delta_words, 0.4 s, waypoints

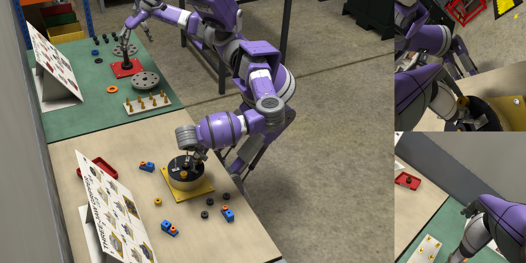R -267 880 1648, 0 100 0, -90 0 -43, 96, tips 15 -12 123, 21 106 124, 4 106 125, -13 107 122. L -20 1119 1193, -20 97 14, -59 0 -80, 13, tips 15 -28 124, 15 -66 126, 7 -45 63, -10 -43 56. Base. Camera 1211, -1 64 77, 100 2 0

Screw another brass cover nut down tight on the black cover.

R up 1 tipaway 0 L up 4 away 1 ccw 35 open 5t500504500i500496500m500500502r500501502 B500500500
